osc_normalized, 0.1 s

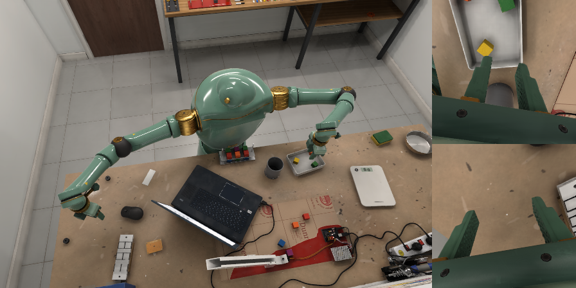R 401 -736 899, 0 0 -100, 56 83 0, 68. L 433 294 912, 0 0 -100, 95 -30 0, 31. Base. Camera 897 -349 2036, -50 17 -85, 32 95 0

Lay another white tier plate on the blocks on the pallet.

[0.000, 0.000, 0.000, 0.000, 0.000, 0.000, -0.24, 0.000, 0.000, 0.000, 0.000, 0.000, 0.000, 0.44, -0.011, -0.096, 0.084]
